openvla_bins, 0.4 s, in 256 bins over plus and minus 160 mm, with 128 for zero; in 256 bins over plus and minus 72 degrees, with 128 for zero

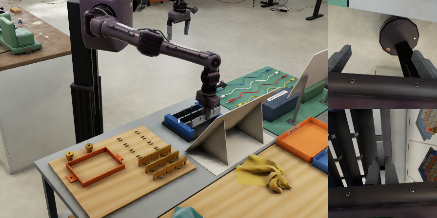R 199 34 1640, -2 84 54, 65 42 -64, 8. L 70 -369 1732, -4 85 53, -71 34 -61, 110. Base. Camera 962, 5 -85 -52

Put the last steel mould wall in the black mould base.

128 130 131 129 128 127 0 128 128 128 128 128 128 255 128 128 128
